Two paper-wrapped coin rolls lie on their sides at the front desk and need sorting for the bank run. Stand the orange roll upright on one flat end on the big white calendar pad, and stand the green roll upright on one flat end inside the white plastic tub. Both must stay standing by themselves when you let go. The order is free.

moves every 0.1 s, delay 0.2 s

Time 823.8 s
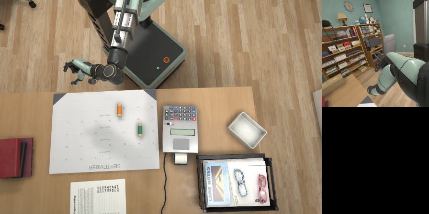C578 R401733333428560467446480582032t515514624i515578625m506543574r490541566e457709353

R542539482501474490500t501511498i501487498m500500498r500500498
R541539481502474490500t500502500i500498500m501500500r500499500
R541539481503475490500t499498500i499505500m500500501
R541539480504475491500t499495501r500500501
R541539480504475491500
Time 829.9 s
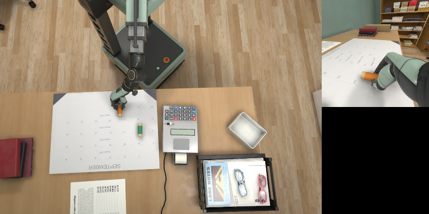C578 R445792311503583444400500495005t515533624i515563625m506544570r490540562e471743367

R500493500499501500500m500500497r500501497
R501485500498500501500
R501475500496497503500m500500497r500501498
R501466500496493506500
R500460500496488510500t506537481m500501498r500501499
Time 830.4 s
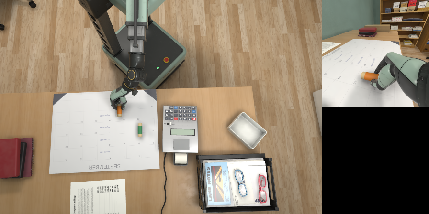C578 R445791311502582443400500496005t515533624i515563625m506544566r490541557e471742367

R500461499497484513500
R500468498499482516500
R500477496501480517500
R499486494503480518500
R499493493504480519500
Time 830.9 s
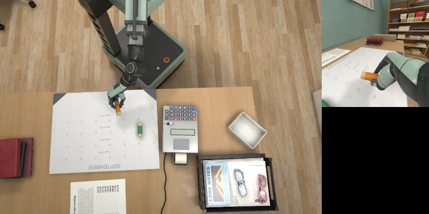C578 R444777311501580440403487481006t515533624i515563625m506545563r490542556e471735373

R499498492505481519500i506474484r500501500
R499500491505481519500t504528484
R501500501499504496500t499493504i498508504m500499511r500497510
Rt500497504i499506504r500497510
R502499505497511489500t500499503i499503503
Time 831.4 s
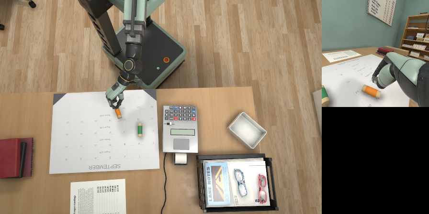C578 R444774308496583444417466455000t515543620i517551622m506545563r490543556e468735375

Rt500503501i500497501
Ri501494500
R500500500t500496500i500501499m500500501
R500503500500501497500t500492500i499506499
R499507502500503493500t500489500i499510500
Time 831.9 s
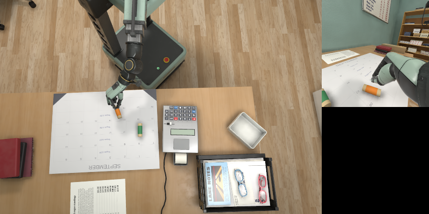C578 R444774309498582443411473463000t515542625i516555626m506544574r490540566e469734375

R497513504501505487500t500488500i499511500
R496519505502507482500t500488500i499511500
R496523506504507480500t500489500i499511500
R496523505504507482500t500490500i500510500
R498519503504505487500
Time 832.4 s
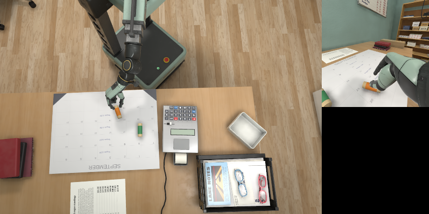C578 R443777310505582443407483467013t515527625i515566625m507544575r490540566e467735375

R499513502
hold
hold
R500501500
hold
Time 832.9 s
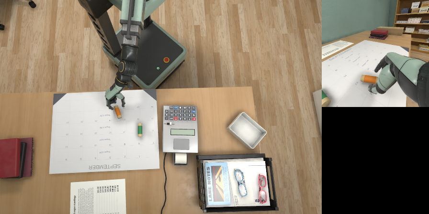C578 R443784312515583446404500473028t515517625i515576625m506544575r490540566e464737373

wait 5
R501499499
hold
hold
hold
R500504498500498500500t500503500i500498500
R499508495500496500500t500506499i500496499m500500499
R498512493500495500500t501513498i501489498m500500497r500500498
R498513492500494500500t500501500i500499500m499500500r500500501
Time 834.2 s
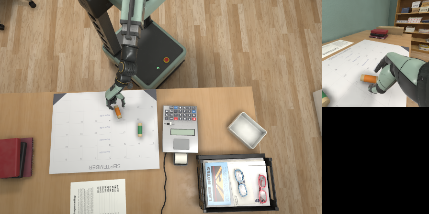C578 R443785311516583447404500472026t515518625i515575625m507544575r490540566e463737373

R498513492500494500500t500496501m500500501r500500501
R498513493500494500500t500494501
R498510494
R499508496
R500504497
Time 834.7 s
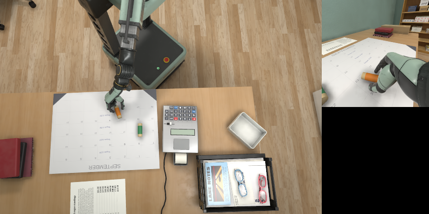C578 R442790309520583448407500464023t515520625i515573625m506544574r490540566e460741371

hold
hold
hold
R500500500500499500500t500503500i500499500
Rt500506500i500496500
hold
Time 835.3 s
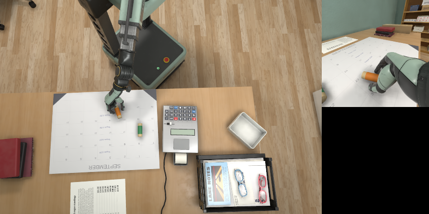C578 R442792308521583448407500463023t515520624i515573625m507544574r490540566e460743370

Rt500505500i500496500
Rt500504500i500496500
Rt500504500i500496500
Rt500504500i500496500
Rt500504500i500496500
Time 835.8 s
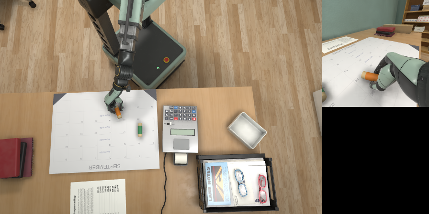C578 R442792308521583448407500463013t515528625i515567625m507544574r490540566e459743370

Rt500504500i500498500
Rt500507498i500493498
Rt502522492i503478492m500500497r500500497
Rt504535483i506466483
Rt505538480i508463480m500500497r500500497
Rt505538480i508462480m500500497r500500497
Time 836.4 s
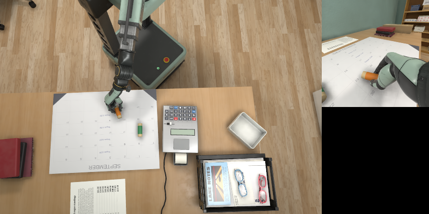C578 R442792308521583448407500463006t515533624i515564625m507544572r490540565e459743370

R501498499m500500497
R501495500m500500497r500500497
R501490500499500500500m500500497r500501497
R501480500497499502500
R501470500495497505500m500500497r500501497
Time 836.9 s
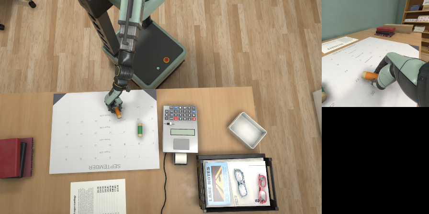C578 R442792308521583448407500463005t515534624i515564625m507544568r490540560e459743370

R501461500494493510500
R501459500494489515500m500500497r500501498
R501463498496486519500
R501472497497485520500
R501482495499484521500
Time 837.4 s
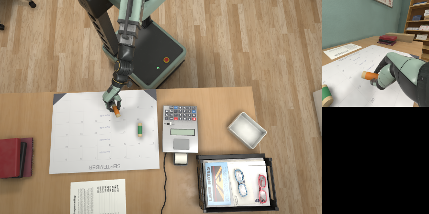C578 R442780308517582445411488456005t515534624i515564625m507544564r490542556e460736374

R501490494500484521500
R501495493501484521500
R500498493502485521500
R500499493502485521500
R500499493503485521500
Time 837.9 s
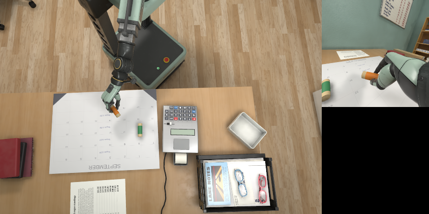C578 R441774306505584446429465439005t515534624i515564625m507544563r490542556e460735376

R500499493503484521500
R500499493503484521500
R500500493503485521500
R501500492503485521500
R501499492503485521500
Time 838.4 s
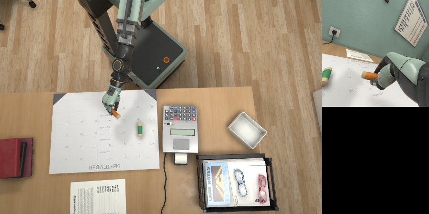C578 R441774303492586449455451425005t515534624i515564625m507544563r490542556e458736375

R501499492503484521500
R500499493503484521500
R500500493503485521500
R500500494503485521500
R500500493504485521500
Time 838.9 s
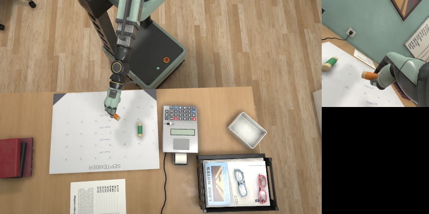C578 R440774300478583449487446417005t515534624i515564625m507544563r490542556e456738373

R500500493504484521500t504536481i508461479m500501500r500501500
R500500493504484520500
R500500494504485520500
R500500494504485521500
R500500494504485521500
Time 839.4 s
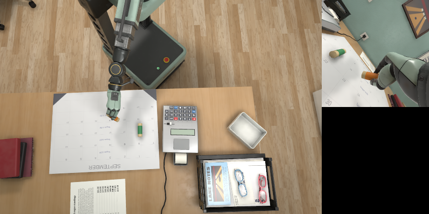C578 R439774297466578447519451415005t515534624i515564625m507545563r490543556e454739371

R500500493504485521500
R500500493504485521500
R500501494505485521500
R500501495505484520500
R500502496505484520500
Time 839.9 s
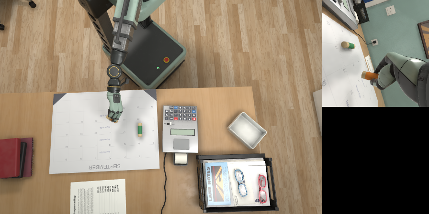C578 R439774295456569443548464420005t515534624i515564625m507545563r490543556e451738369

R500506497506484520500
R500510498507485520500
R500515499507486518500
R500518499507488515500
R500517500506491510500
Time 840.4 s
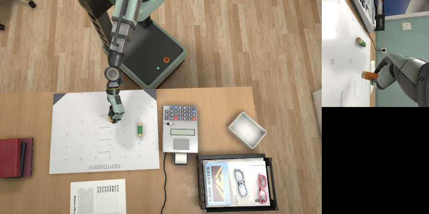C578 R439776293451561438571486431005t515534624i515564625m507545563r490543556e449738366

R501513500
hold
R501503500501499501500
hold
hold
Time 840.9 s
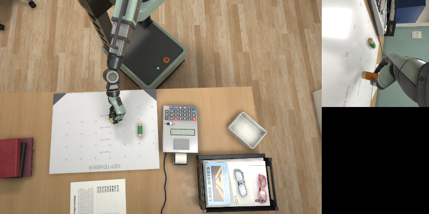C578 R438781293450559436578499438005t515534624i515564625m507545563r490543556e447741364

hold
R501500500
R501502500
R501504500
R501505500
R501506500
R500506500
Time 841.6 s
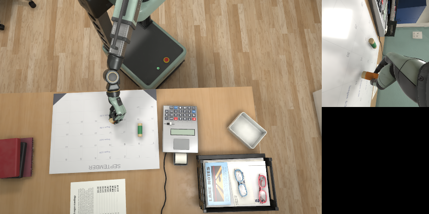C578 R438782293450559436578499438005t515534624i515564625m507545563r490543556e447741364

R500506500
R500506500
R501506500
R501506500
R501499500
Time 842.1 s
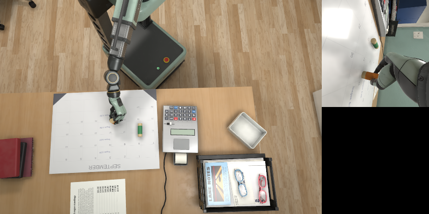C578 R438785293450559436578499438005t515534624i515564625m507545563r490543556e447744363

R500498499
hold
hold
hold
hold
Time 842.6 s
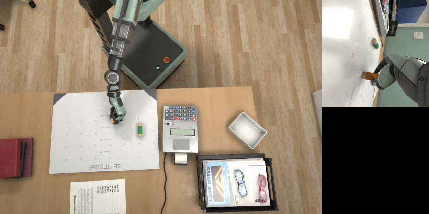C578 R438785293450559436578499438005t515534624i515564625m507545563r490543556e447744363

Rt503527489i505471488
R501500500500499500500t500508498i501491498
Rt500499500i499500500
Ri500501500
hold
Rt500500499i500501500
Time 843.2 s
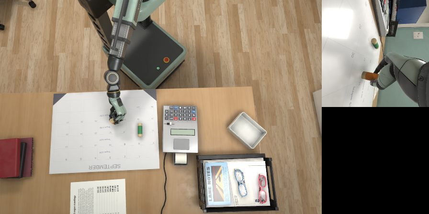C578 R438785293451559436579499438008t515532624i515565625m507545563r490543556e447744363

Rt500498500i500503500
R501499500t500491500i500507500m500499504r500499503
R502495501t500486500i500510500m500499506r500498506
R503490503500501501500t500488500i500509500m499500506r500497507
R506480506i500505500m499500506r500498506
